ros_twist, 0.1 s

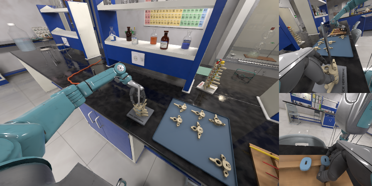R 333 -453 11, -29 -33 -90, -76 65 0, 20, tips 17 21 107, 17 69 108, 6 43 74. L 503 204 116, -40 -22 -89, -46 89 -2, 27, tips 15 -17 124, 15 -75 126, 7 -45 63. Base. Head 23 40. Camera 128 34 528, 71 30 -64, 40 -92 0

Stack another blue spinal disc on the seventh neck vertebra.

right_twist: {linear: {x: 0.000, y: -0.009, z: 0.011}, angular: {x: 0.00, y: 0.00, z: 0.00}}
right_gripper: {position: 0.004}
right_thumb: {thumb_x: 0.010, thumb_y: 0.023, thumb_z: 0.001}
right_index: {index_x: 0.008, index_y: -0.023, index_z: -0.009}
right_middle: {middle_x: 0.000, middle_y: 0.000, middle_z: -0.010}
left_twist: {linear: {x: 0.019, y: 0.234, z: 0.046}, angular: {x: 0.00, y: 0.00, z: 0.53}}
left_gripper: {position: 0.031}
left_thumb: {thumb_x: 0.000, thumb_y: 0.000, thumb_z: 0.000}
left_index: {index_x: 0.000, index_y: 0.000, index_z: 0.000}
left_middle: {middle_x: 0.000, middle_y: -0.010, middle_z: 0.014}
cmd_vel: {linear: {x: 0.000, y: 0.000}, angular: {z: 0.00}}
head: {pan: 0.00, tilt: 0.00}
